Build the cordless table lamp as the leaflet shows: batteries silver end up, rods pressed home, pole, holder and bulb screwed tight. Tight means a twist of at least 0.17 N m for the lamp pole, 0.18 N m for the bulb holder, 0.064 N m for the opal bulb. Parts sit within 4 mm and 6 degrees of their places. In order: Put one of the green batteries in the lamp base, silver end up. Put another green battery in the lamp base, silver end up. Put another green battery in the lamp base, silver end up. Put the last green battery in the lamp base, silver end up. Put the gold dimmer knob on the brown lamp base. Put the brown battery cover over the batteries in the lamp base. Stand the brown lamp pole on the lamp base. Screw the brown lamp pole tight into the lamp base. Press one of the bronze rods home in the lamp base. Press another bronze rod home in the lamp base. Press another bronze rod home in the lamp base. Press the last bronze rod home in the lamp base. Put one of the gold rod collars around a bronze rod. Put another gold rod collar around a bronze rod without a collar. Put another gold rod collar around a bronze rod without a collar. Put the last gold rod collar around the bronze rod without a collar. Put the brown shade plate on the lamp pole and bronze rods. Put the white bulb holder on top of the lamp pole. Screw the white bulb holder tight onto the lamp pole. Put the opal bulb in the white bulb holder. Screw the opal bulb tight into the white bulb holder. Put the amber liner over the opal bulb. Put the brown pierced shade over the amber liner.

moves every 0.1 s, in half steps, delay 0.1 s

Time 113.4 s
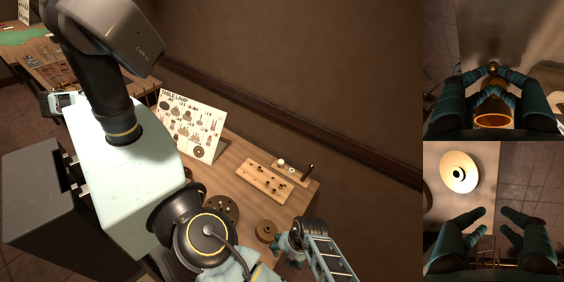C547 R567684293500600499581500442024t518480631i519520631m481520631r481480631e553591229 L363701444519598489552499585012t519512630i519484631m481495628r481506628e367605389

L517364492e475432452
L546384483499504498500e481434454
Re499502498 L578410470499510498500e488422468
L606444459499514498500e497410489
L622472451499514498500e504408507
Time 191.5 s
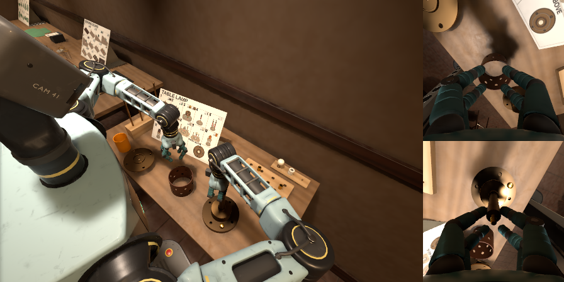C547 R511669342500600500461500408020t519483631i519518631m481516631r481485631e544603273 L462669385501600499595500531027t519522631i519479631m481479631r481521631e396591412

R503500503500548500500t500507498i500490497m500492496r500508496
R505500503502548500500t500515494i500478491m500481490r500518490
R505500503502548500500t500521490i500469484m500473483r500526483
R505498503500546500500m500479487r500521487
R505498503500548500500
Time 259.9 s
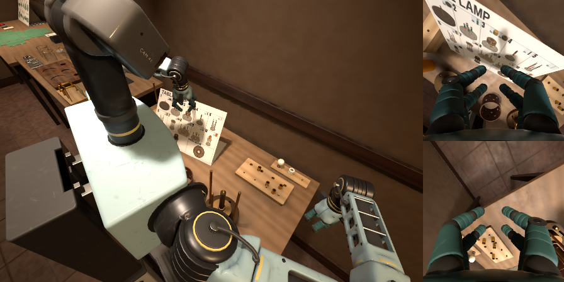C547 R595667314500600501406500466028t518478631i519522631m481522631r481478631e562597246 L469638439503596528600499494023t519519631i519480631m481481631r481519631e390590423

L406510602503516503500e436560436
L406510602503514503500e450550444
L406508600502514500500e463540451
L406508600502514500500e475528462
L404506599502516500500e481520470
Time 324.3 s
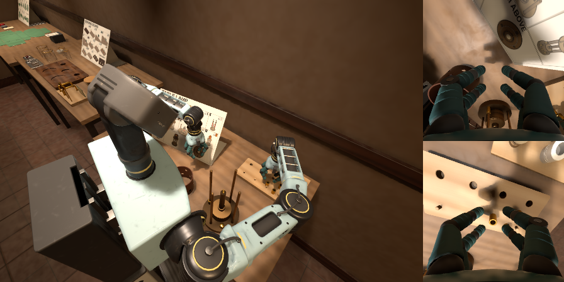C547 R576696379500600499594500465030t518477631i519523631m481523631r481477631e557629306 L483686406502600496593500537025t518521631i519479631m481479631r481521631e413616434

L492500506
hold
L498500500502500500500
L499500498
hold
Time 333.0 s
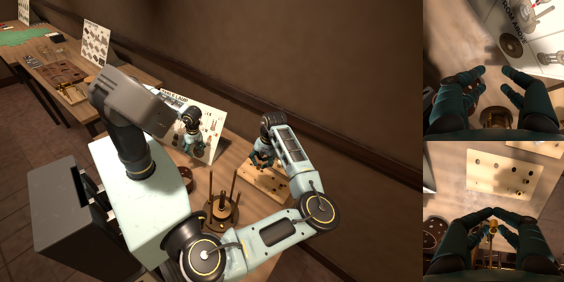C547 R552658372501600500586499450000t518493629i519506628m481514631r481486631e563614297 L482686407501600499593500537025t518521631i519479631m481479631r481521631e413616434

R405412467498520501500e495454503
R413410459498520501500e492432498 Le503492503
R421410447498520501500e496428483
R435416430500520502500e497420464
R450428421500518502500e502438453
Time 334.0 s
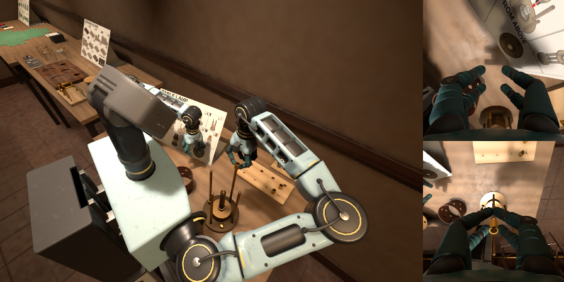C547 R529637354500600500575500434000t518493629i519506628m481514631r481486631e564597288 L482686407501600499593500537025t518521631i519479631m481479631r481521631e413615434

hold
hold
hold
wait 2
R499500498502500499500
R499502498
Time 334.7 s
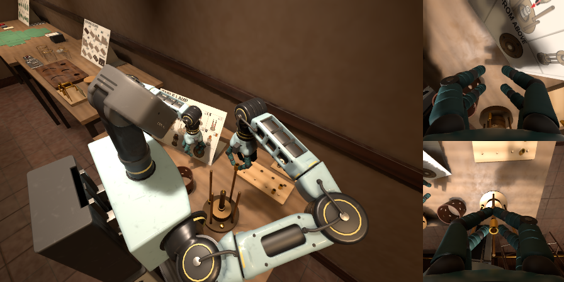C547 R529638354500600499575500433000t518493629i519506628m481514631r481486631e564597288 L482686407501600499593500537025t518521631i519479631m481479631r481521631e413615434

R499506498503500497500
R499510498
R500512498
R500514498
R500514498
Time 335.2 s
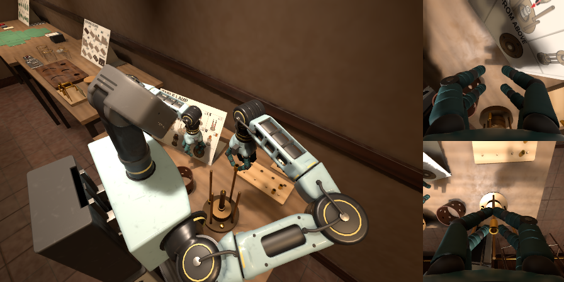C547 R529639354502600501575499433000t518493629i519506628m481514631r481486631e564598288 L482686407501600499593500537025t518521631i519479631m481479631r481521631e413615434

R499514496
R499512496
hold
hold
hold
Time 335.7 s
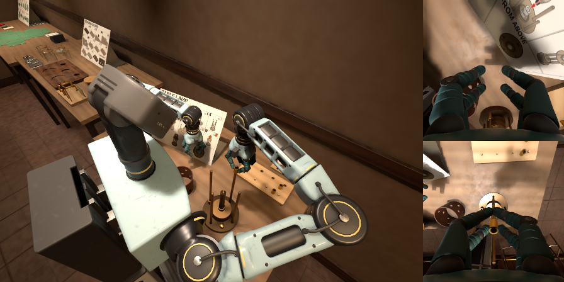C547 R529642354501600501575499433000t518493629i519506628m481514631r481486631e564599288 L482686407501600499593500537025t518521631i519479631m481479631r481521631e413615434

R500510500492500508500
R501522502483500516500
R503534503476500523500
R504540501473500524500
R502542499473500524500
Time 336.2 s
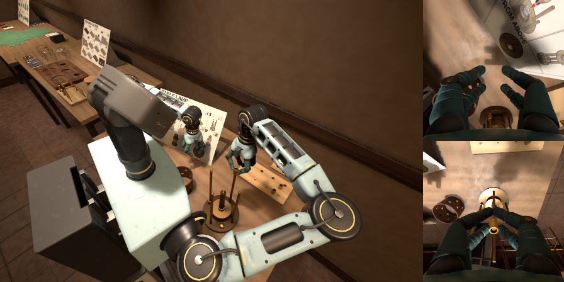C547 R530647355490599489575500433000t518493629i519506628m481514631r481486631e564603291 L482686407501600499593500537025t518521631i519479631m481479631r481521631e413615434

R500546498471500524500
R500550498471500526500
R499556498473500524500
R499574496481500518500
R500592494
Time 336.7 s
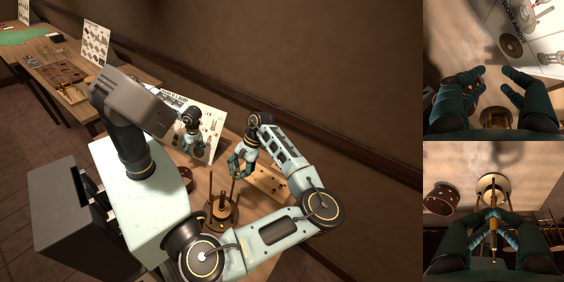C547 R529658355472591469575500433000t518493629i519506628m481513631r481487631e563612297 L482686407501600499593500537025t518521631i519479631m481479631r481521631e413615434

R500602494r500512495
R499604496
R497604495
R497606495
R497606495
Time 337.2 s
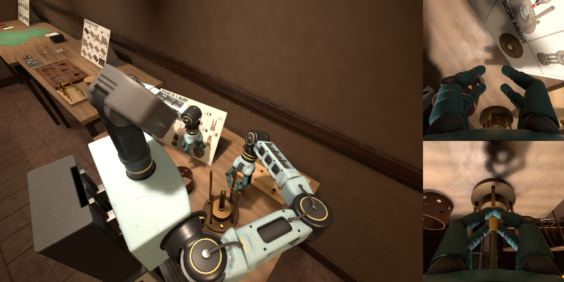C547 R529678354471590468575500433000t518493629i519506628m481514631r481486631e563621298 L481686407501600499593500537025t518521631i519479631m481479631r481521631e413615434

R499606496e490542508
R501600496
R500588498
R500568500
R500548500
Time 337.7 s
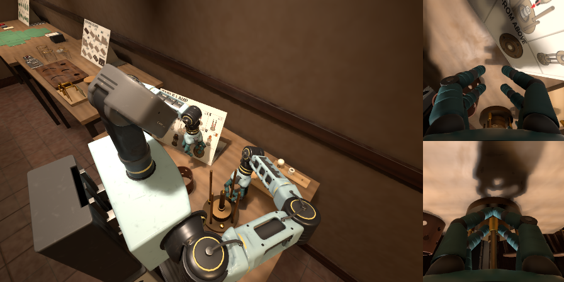C547 R529701354471590468575500434000t518493629i519506628m481514631r481486631e560631300 L481686407501600499593500537025t518521631i519479631m481479631r481521631e413615434

R500528500
R500512498
hold
hold
hold
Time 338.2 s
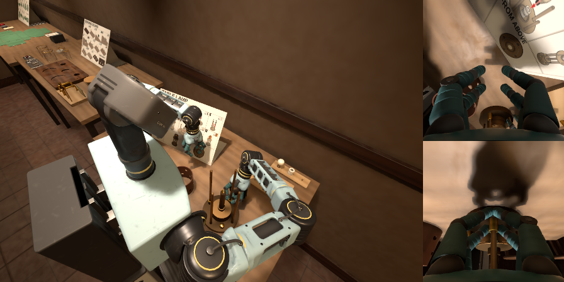C547 R529705354471590468575500434000t518493629i519506628m481514631r481486631e559633301 L481686407501600499593500537025t518521631i519479631m481479631r481521631e413615434

Ri500497498m500488495r500513495
Rt500497500i500502500m500494497r500507496
Rt500489502i500511502m500503499r500497499
Rt500485502i500516503m500508500r500491500
Ri500514503m500509501r500491501
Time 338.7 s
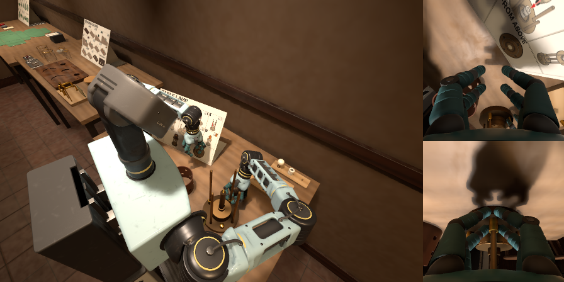C547 R530705354471590468575500434015t518483630i519514630m481517630r481483631e559633300 L482686407501600499593500537025t518521631i519479631m481479631r481521631e413615434

hold
Rm500503500r500497500
Ri500502500m500501500
R502496500
R512484511
R525472523500502500500
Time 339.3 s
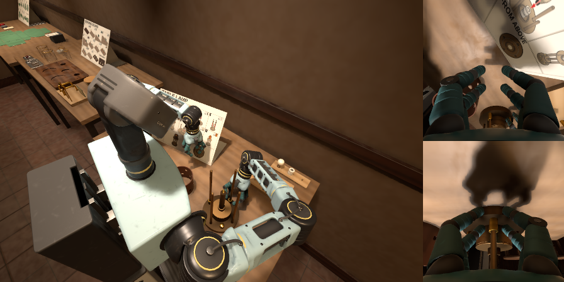C547 R530705355471590468575500434029t518477631i519523631m481523631r481477631e559633301 L481686407501600499593500537025t518521631i519479631m481479631r481521631e413615434

R542460536500506498500
R558456540504514493500
R573466529508536484500
R583478515515560475500
R591488501518574470500
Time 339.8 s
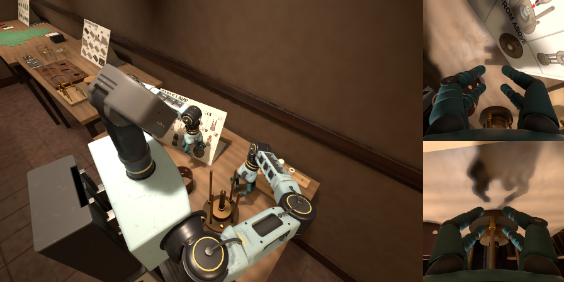C547 R539698361472592472569499427030t518477631i519523631m481523631r481477631e559629303 L481686407501600499593500537025t518521631i519479631m481479631r481521631e413615434

R594490495519580468500
R595490493515580467500
R594492497511582466500
R593494499505580464500
R591496499499580463500
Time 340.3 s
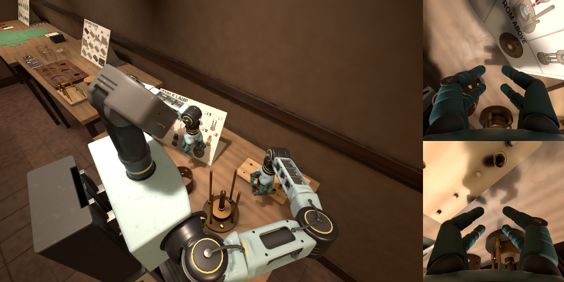C547 R561696362489599497511498401030t518477631i519523631m481523631r481477631e565624289 L482686407501600499593500537025t518521631i519479631m481479631r481521631e413615434

R587496500495578464500
R582494500494574466500
R568496501495560470500
R551496501496546476500
R531498500498528485500
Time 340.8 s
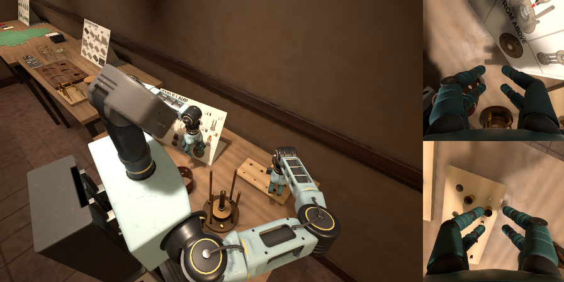C547 R579695362510599493458498409030t518477631i519523631m481523631r481477631e564622293 L482686407501600499593500537025t518521631i519479631m481479631r481521631e413615434

R516498500
R506500500499504496500
R500500498
hold
R499500498500500500500
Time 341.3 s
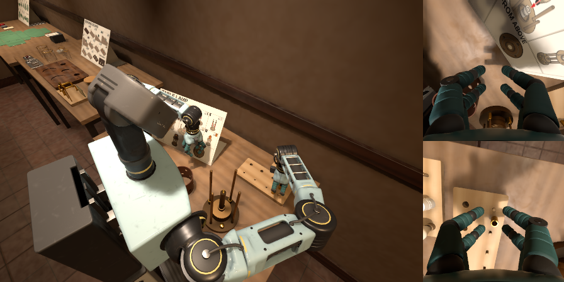C547 R582695363515598491450500414030t518477631i519523631m481523631r481477631e564621294 L482686407501600499593500537025t518521631i519479631m481479631r481521631e413615434

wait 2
R497506497
R495520497
R495532497
R496538499
R499532498
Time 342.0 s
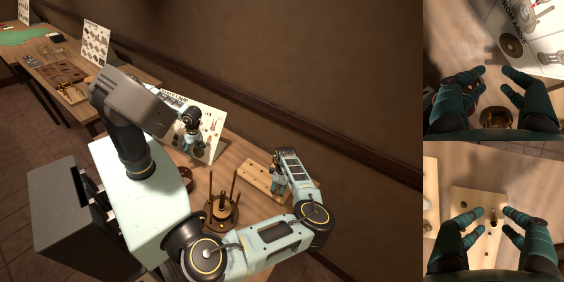C547 R581699363514599491450499414030t518477631i519523631m481523631r481477631e563624295 L482686407501600499593500537025t518521631i519479631m481479631r481521631e413615434

R499520498
R499510498
hold
hold
hold
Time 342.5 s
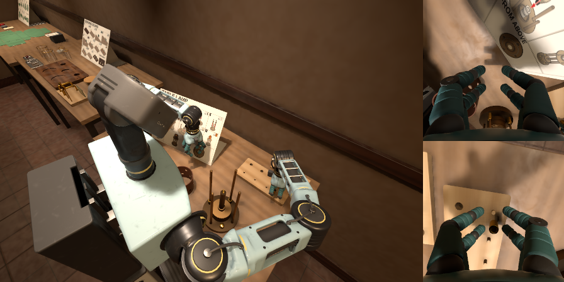C547 R581703363515599491450499414030t518477631i519523631m481523631r481477631e563625295 L482686407501600499593500537025t518521631i519479631m481479631r481521631e413615434

Rt500504500i500495500m500495500r500505500
hold
Rt500504500i500495500m500495500r500505500
Rt500504500i500495500m500495500r500505500
Rt500504500i500495500m500495500r500505500
Rt500504500i500495500m500495500r500505500
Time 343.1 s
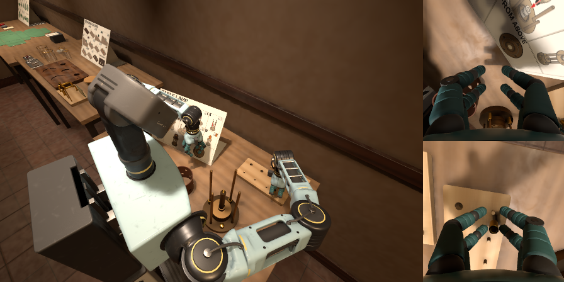C547 R581703363515599491450499414018t518483631i519516631m481517631r481483631e563625295 L482686407501600499593500537025t518521631i519479631m481479631r481521631e413615434

Rt500504500i500495500m500498500r500505500
Rt500504500i500496500m500501500r500499500
Rt501500500i500499499m500498499r500502499
Rt500502499i500495498m500492497r500507497
Rt500505498i500491496m500487496r500512496
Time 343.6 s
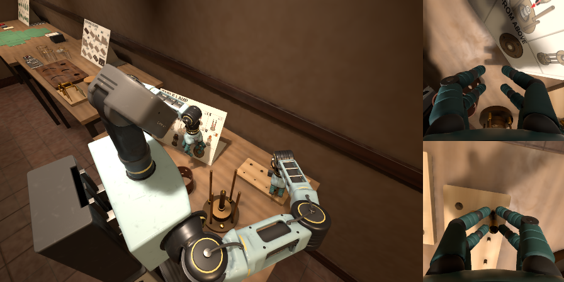C547 R581703363515599491450499414008t518488631i519511631m481516631r481484631e563625295 L482686407501600499593500537025t518521631i519479631m481479631r481521631e413615434

Rt500507497i500489495m500485494r500514494
Rm500486495
Ri500495498
Rt500502499
hold
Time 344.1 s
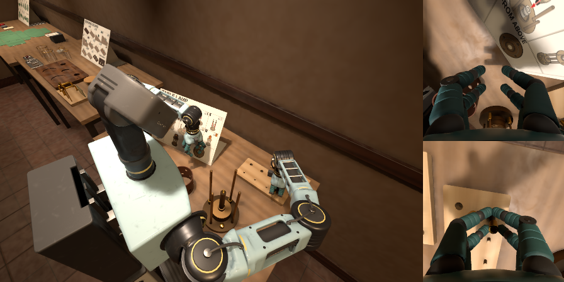C547 R581703363515599491450499414000t519492629i519504628m481514631r481486631e563625295 L482686407501600499593500537025t518521631i519479631m481479631r481521631e413615434

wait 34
R499494496
R499474496
R496450493e507470487
R478422482e513452472
R459402467
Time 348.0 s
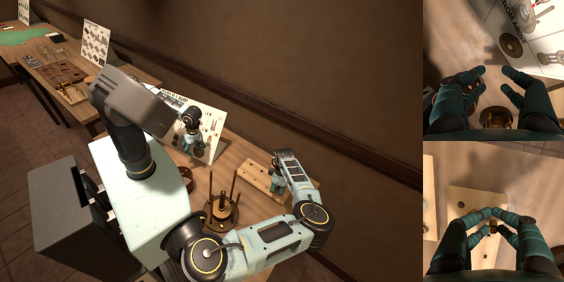C547 R580696362515598491450500414000t519491629i519504628m481514631r481486631e564621293 L482686407501600499593500537025t518521631i519479631m481479631r481521631e413615434

R440394454
R429396447500502502500
R422398443
R420398442
R422396443498502501500
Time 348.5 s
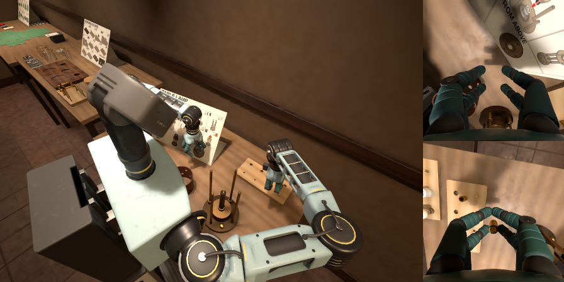C547 R566674352515599492449501414000t519491629i519504628m481514631r481486631e567610280 L482686407501600499593500537025t518521631i519479631m481479631r481521631e413614434

R424396443
R424396441
R424396441
R424396441
R424396443498502501500e487450478
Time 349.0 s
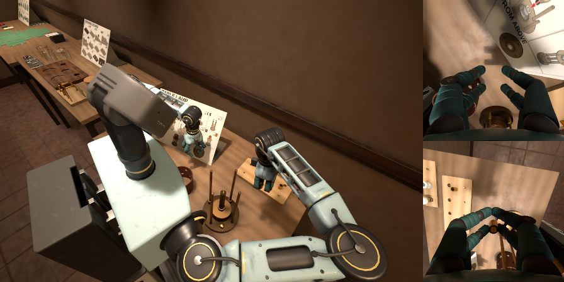C547 R549651340515599492449501414000t519491629i519504628m481514631r481486631e567600272 L482686407501600499593500537025t518521631i519479631m481479631r481521631e413614434

R424396443e483442479
R424400441e475430477
R424418443497502503500e477438478
R429446447e482456483
R451490465e491482494
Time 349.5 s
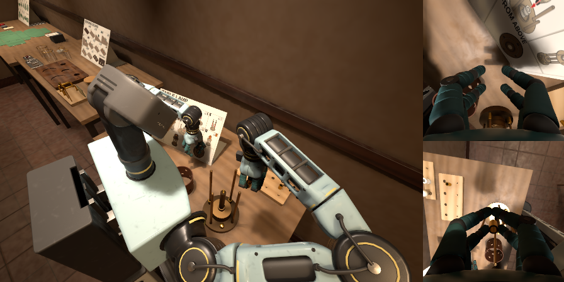C547 R534633330515599492448501415000t519491629i519504628m481514631r481486631e563590268 L481686407501600499593500537025t518521631i519479631m481479631r481521631e413615434

R474522481
R491530494
R499520498
hold
R499502498
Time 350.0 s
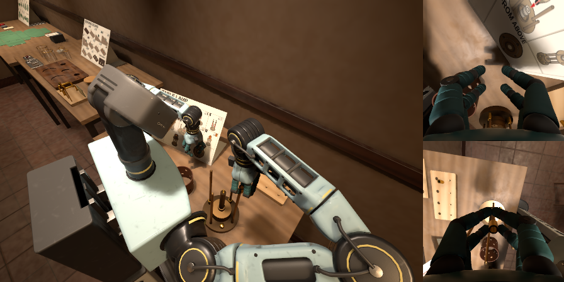C547 R530636327514599491447500415000t519491629i519504628m481514631r481486631e562588267 L482686407501600499593500537025t518521631i519479631m481479631r481521631e413615434

hold
hold
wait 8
R499500498498500500500
R497500497496500499500
R497504497
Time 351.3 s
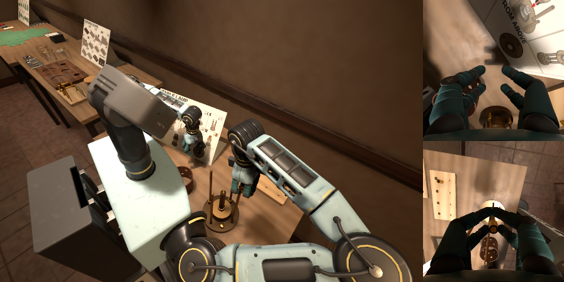C547 R530636327514599490447499415000t519491629i519504628m481514631r481486631e562588267 L482686407501600499593500537025t518521631i519479631m481479631r481521631e413615434

R499508498
R499512498
R499514498
R499514498
R499512498
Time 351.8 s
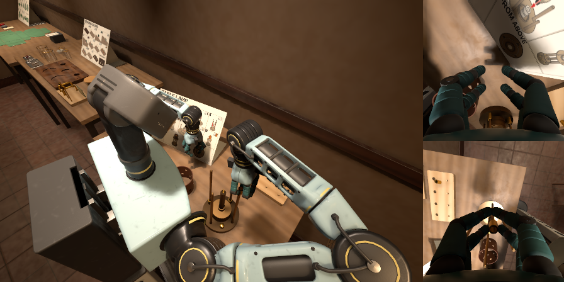C547 R530638327514598489447498415000t519491629i519504628m481514631r481486631e563589268 L482686407501600499593500537025t518521631i519479631m481479631r481521631e413615434

R499512498
R499510496
hold
hold
hold
